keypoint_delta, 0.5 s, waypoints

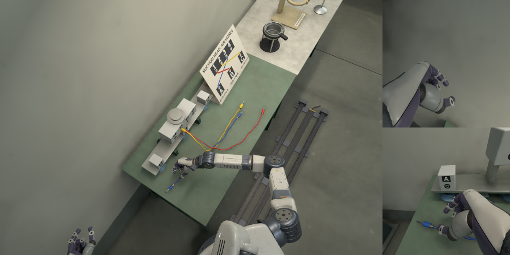R -176 1467 432, -46 73 -50, -73 0 68, 16, tips 15 25 125, 16 69 126, 6 43 74, -10 40 66, -21 39 60. L -440 981 91, -13 33 93, 99 -2 14, 15, tips 15 -25 124, 15 -68 125, 6 -44 74, -10 -40 66, -21 -39 60. Base. Camera 1549, -6 90 44, 100 7 0

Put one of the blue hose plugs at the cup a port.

R459569449494498502497498504t500500500i500500499m500500500r500500500l500500499 L500500500504500501495500499t500500500i500500500m500500500r500500500l501500500 B500500500
